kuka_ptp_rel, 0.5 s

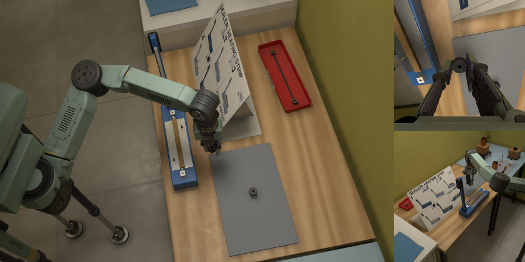R joints -84 110 87 97 70 90 -116, 656 274 124, 0 0 -100, 98 20 0, 24. Torso joints 615. Base. Camera 884 -335 1351, -20 46 -86, 97 21 -12

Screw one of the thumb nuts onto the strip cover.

PTP_REL {A1 -8.69, A2 0.62, A3 -1.41, A4 5.45, A5 -0.64, A6 -0.53, A7 -17.34}
GRIP(0.4)
